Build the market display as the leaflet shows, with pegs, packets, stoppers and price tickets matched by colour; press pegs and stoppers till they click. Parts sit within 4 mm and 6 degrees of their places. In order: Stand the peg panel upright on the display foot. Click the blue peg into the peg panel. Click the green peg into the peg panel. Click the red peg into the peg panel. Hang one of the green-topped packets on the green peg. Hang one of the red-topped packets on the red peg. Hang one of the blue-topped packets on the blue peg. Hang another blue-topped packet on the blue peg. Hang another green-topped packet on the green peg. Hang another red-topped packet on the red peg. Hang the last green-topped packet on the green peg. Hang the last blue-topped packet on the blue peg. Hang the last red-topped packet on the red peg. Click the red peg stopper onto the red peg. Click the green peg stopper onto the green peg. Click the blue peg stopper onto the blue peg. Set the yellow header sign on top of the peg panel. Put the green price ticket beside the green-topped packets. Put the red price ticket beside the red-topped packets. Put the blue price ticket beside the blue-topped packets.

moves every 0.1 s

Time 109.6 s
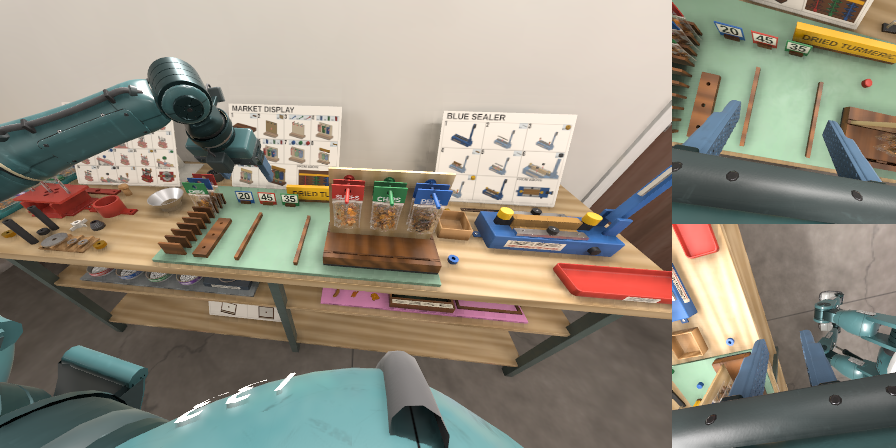C542 R599544291501600499490499401035e626517228 L443567365506587550599499489088e381538299 E514542

L446518528
L445518528
L445518528
L446518528
L447517528e495501494
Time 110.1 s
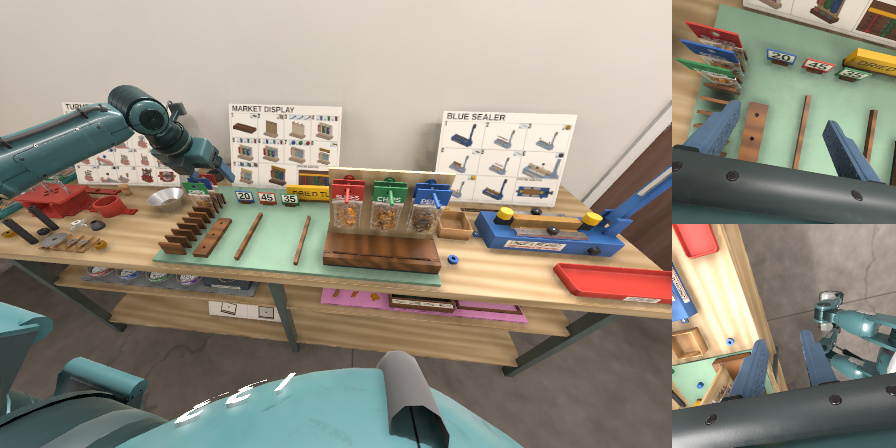C542 R599544291501600499490499401035e626517228 L413577380506587550599499489088e375542289 E514542

L447517528e498500498
L447517528e502502504
L454516524e504503507
L467511518
L481506511
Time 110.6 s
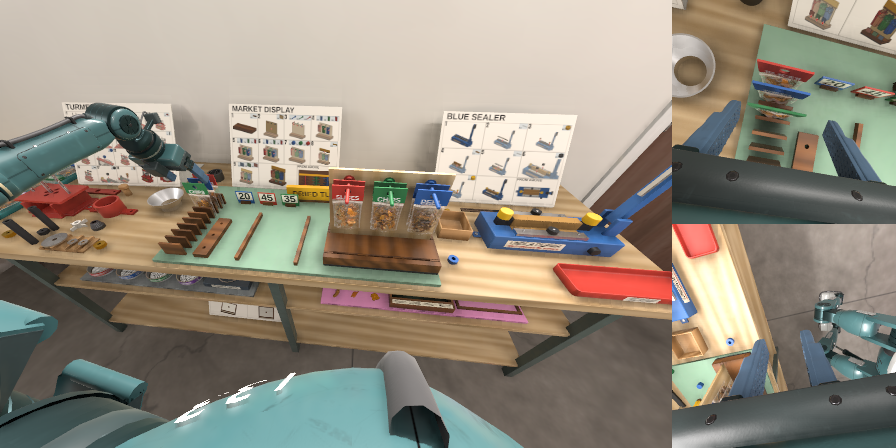C542 R599544291501600499490499401035e626517228 L390585392506587550599499489088e376543291 E514542

hold
L499500501
hold
hold
L501509503
L501518505
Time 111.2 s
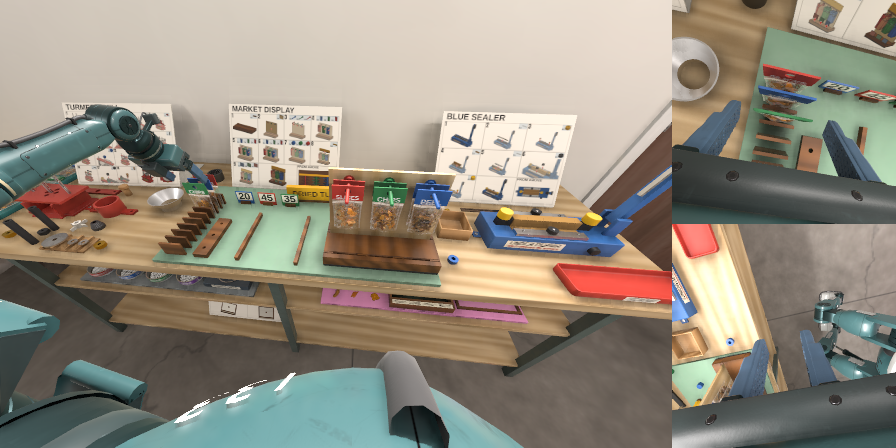C542 R599544291501600499490499401035e626517228 L389585393506586550599499489088e376544292 E514542

L501521505
L500518505
L500513503
L500508502500500500474
L500504501
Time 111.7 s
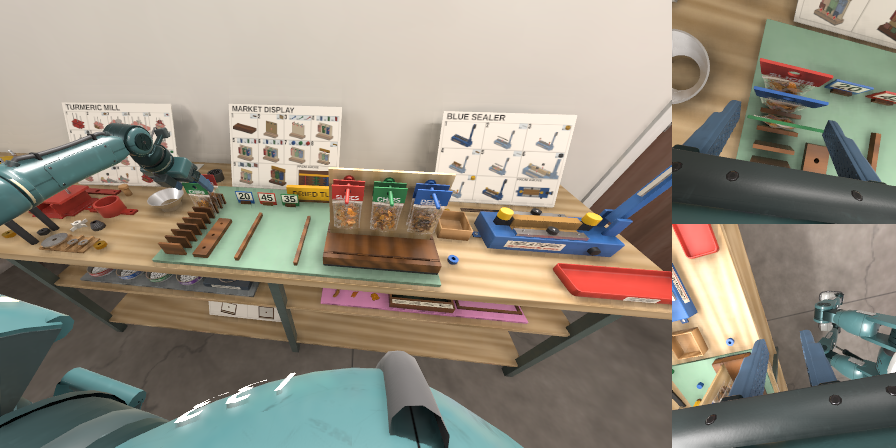C542 R599544291501600499490499401035e626517228 L389595396506586550599499489084e378546294 E514542

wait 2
L500500500
hold
L500500500500500500492
L503498500
L516489499
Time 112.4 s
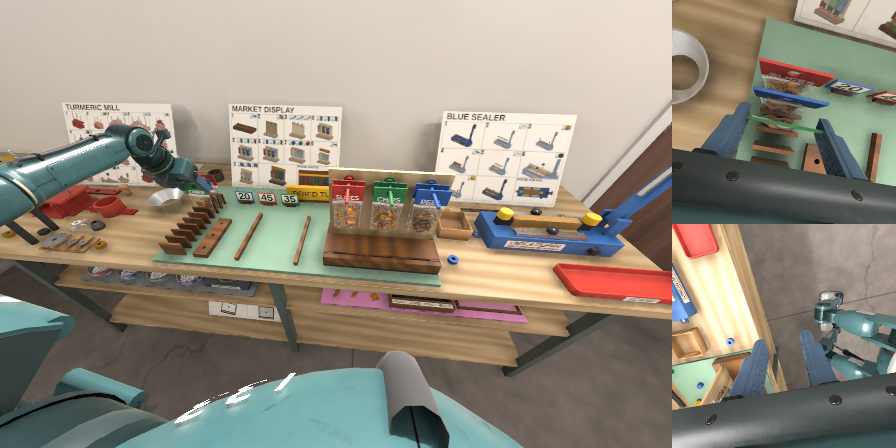C542 R599544291501600499490499401035e626517228 L389595396506587550599499489069e378546294 E514542

L531479498
L542476496
L548479493
L550482486e503493505
L551484479e501492503
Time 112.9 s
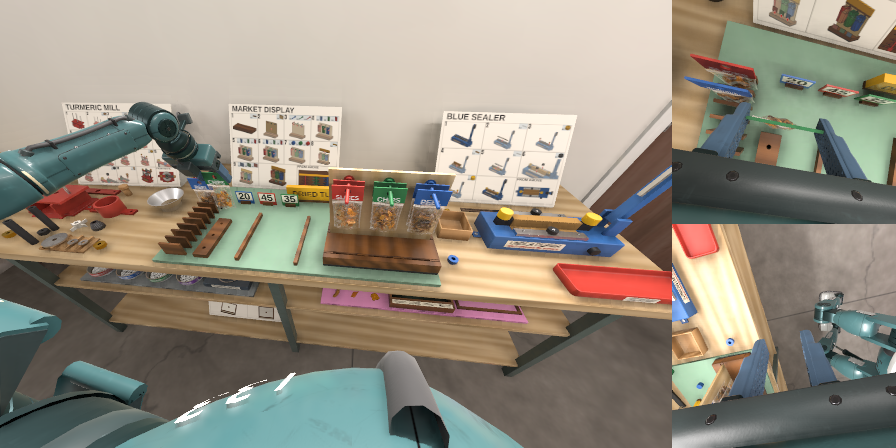C542 R599544291501600499490499401035e626517228 L409585393506586550599500489069e379543296 E514542

L551487470
L551490464
L550491461
L549491460
L549491460
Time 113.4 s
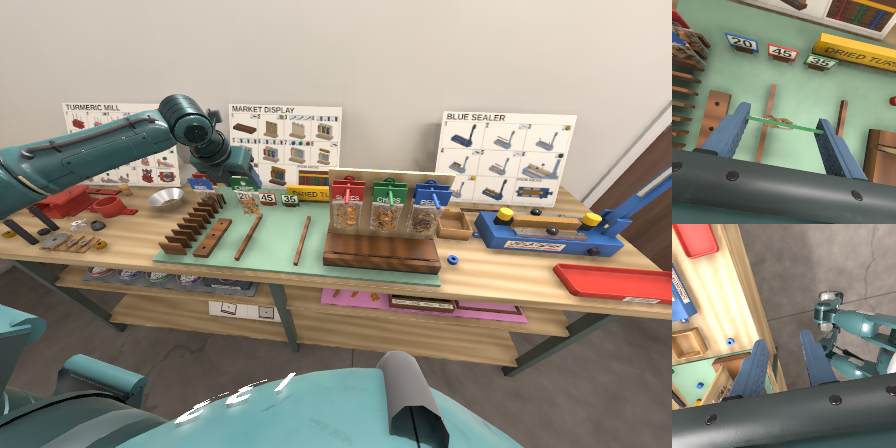C542 R599544291501600499490499401035e626517228 L439578373506586550599500489069e380542298 E514542

L549492461e512494514
L550492460e517493519
L550491458e523491523
L550491459
L551491461
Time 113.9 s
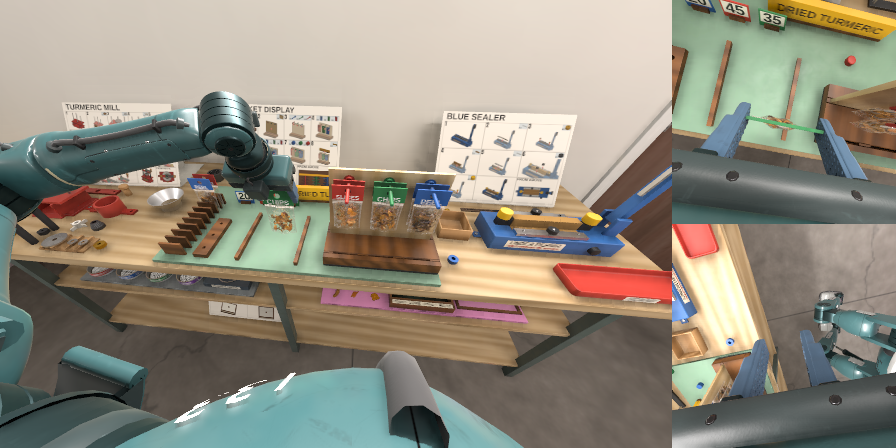C542 R599544291501600499490499401035e626517228 L466573351506586550599500489069e391538308 E514542

L552493465
L553494470
L554496476e556489526
L555497483e559489521
L555499490e558494516
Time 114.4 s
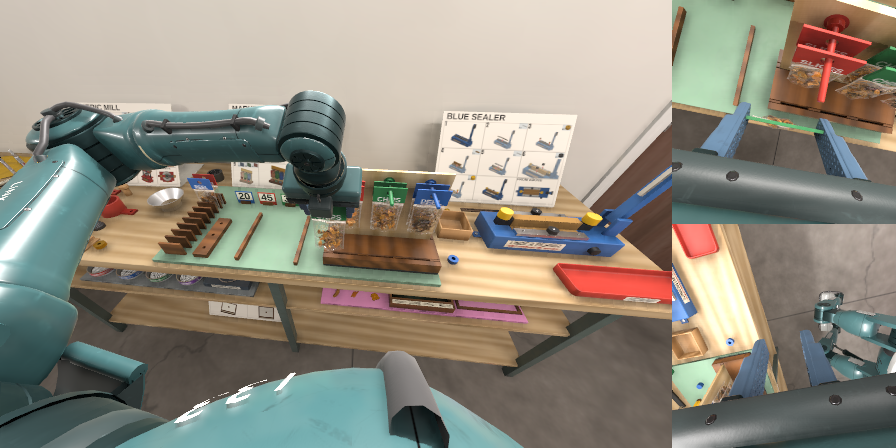C542 R599544291501600499490499401035e626517228 L495570336505586550599500490069e419533323 E514542

L554500495500500499500e557495510
L552500501
L547499505
L535500507
L522500507
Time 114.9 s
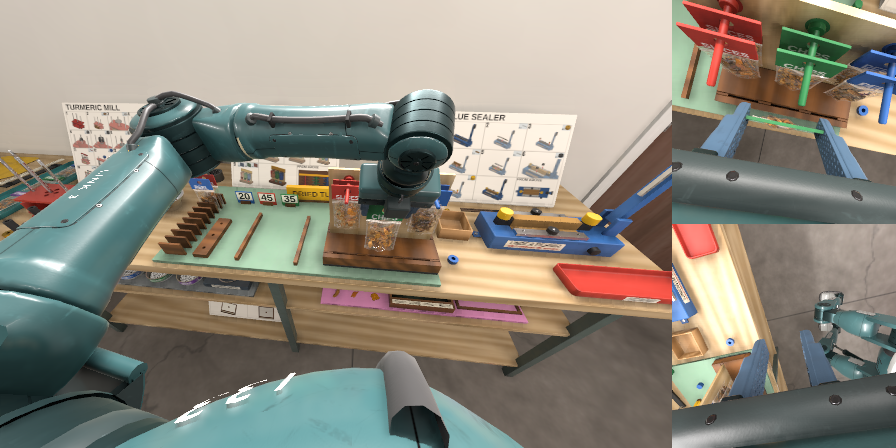C542 R599544291501600499490499401035e625517228 L520570337505587550599500490069e445531326 E514542

L510500505
hold
hold
hold
L500501508500501500500
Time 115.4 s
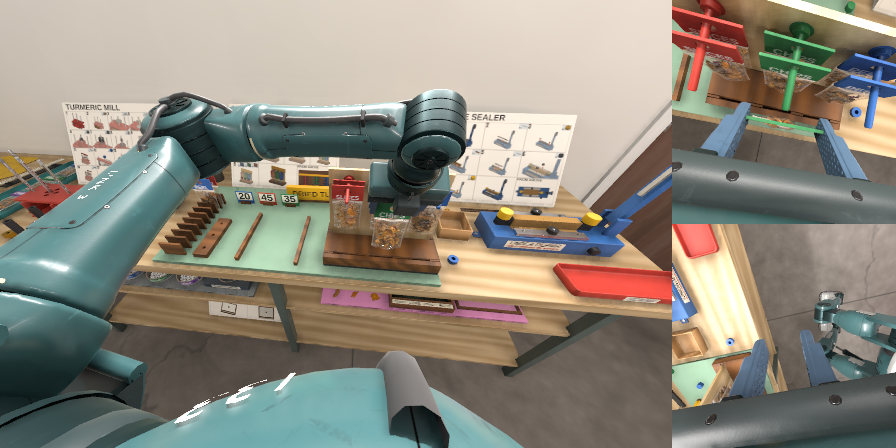C542 R599544291501600499490499401035e626517228 L523570338506586550599499490069e447531326 E514542

L501502516
L501502519
L501501518
L501500513
L501500508
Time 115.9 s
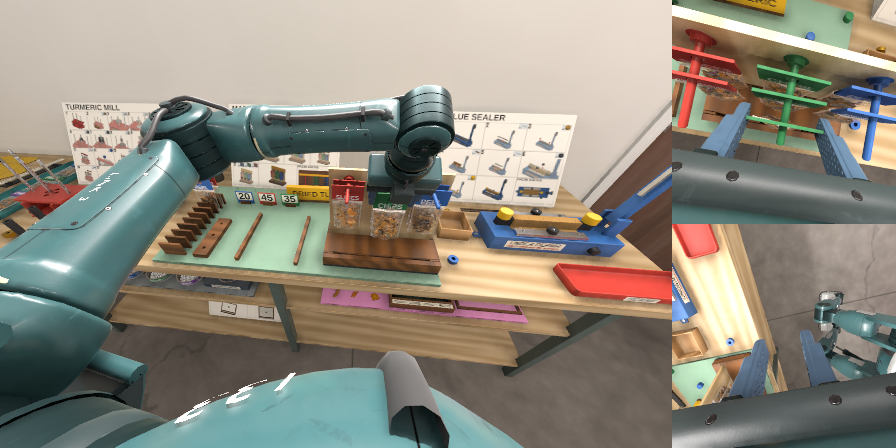C542 R599544291501600499490499401035e626517228 L523571346507587550599499489069e446532326 E514542

hold
L500500501
hold
hold
L500499500500500500514
L500499500500500500510
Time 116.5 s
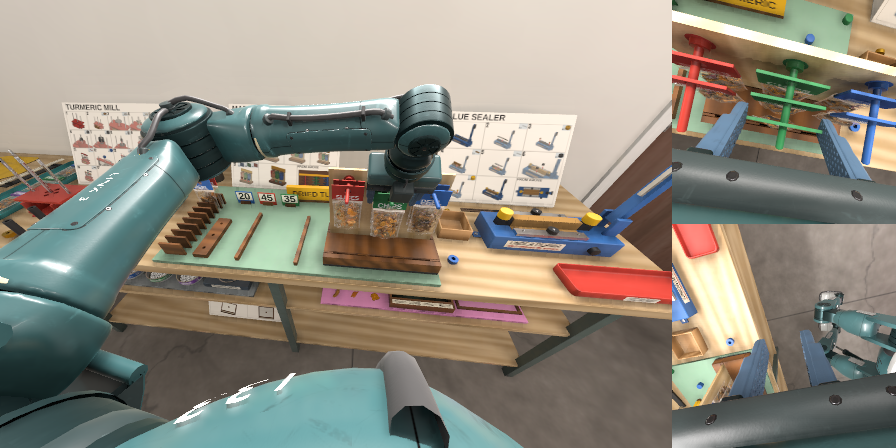C542 R599544291501600499490499401035e626517228 L524571347507586550599499489079e446533326 E514542

hold
hold
hold
hold
L498493493
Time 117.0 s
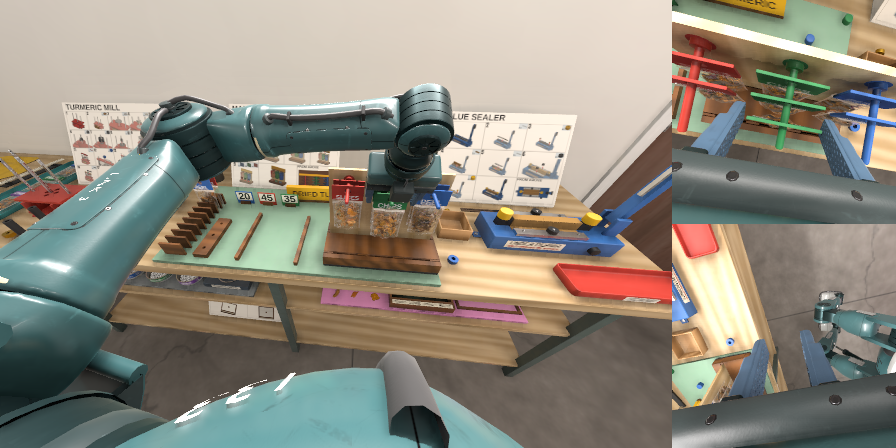C542 R599544291501600499490499401035e626517228 L523570347507586550599499489079e446532326 E514542

L494481481
L484474477e488484498
L470477483e473477496
L456484493e457479494
L444490500e444491492
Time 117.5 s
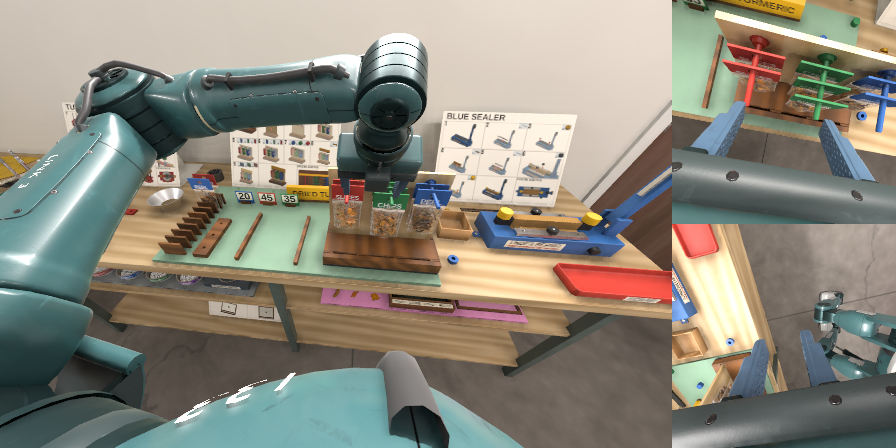C542 R599544291501600499490499401035e626517228 L508559339507586550599499489079e435524325 E514542

L438495505e437503489
L437497508e436507484
L437500511
L437503515
L439507521499500501509
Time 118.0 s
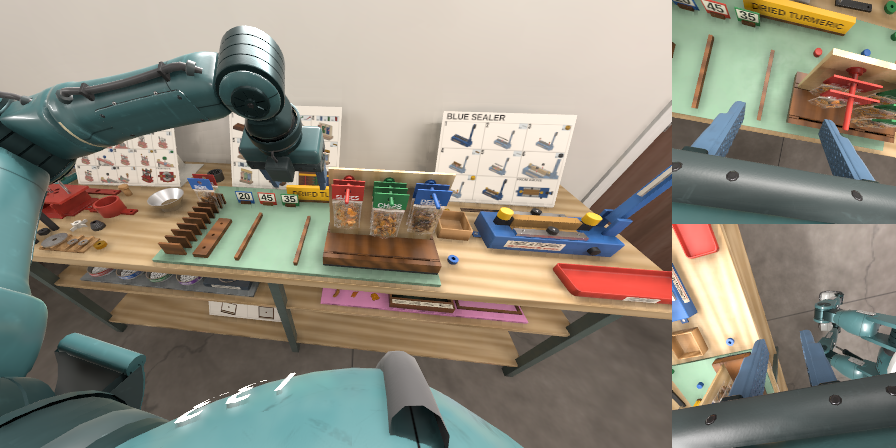C542 R599544291501600499490499401035e626517228 L474559345507586550599499488079e401528315 E514542

L442509526
L445513530
L447516532
L448517533
L449517534e479507475
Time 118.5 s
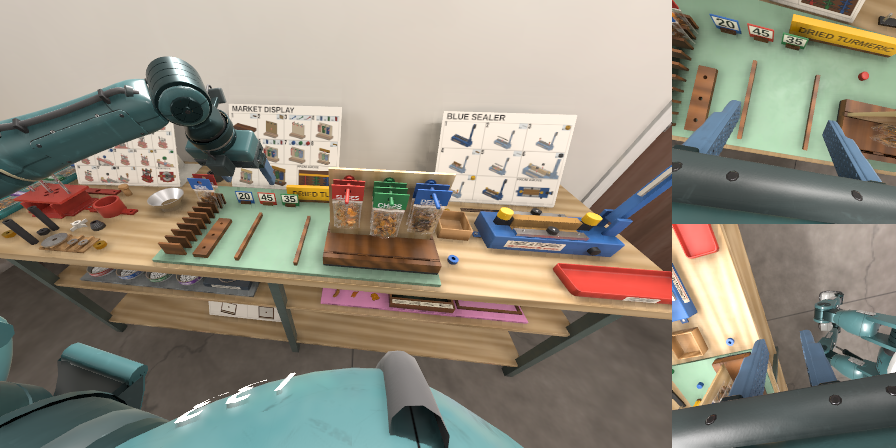C542 R599544291501600499490499401035e626517228 L448566360507587549599499488088e381537299 E514542

L450517535
L450516535501499500500
L450516535
L449516534
L450516534
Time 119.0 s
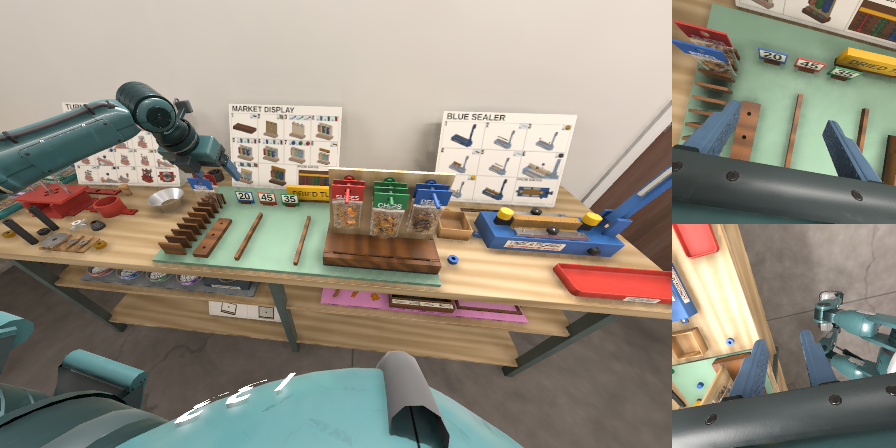C542 R599544291501600499490499401035e626517228 L417576380507587549599499489088e376540291 E514542

L451516534
L452516535
L452516534e508502513
L458513529e509501514
L470509522e509501512
